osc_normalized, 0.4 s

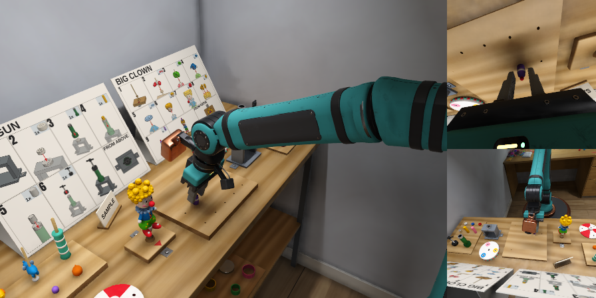R 662 117 33, 30 7 -95, -24 97 0, 28. Camera 50 528 645, 65 -54 -54, -64 -77 -1

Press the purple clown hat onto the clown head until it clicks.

[0.000, 0.010, -0.003, -0.010, -0.009, 0.000, 0.82]
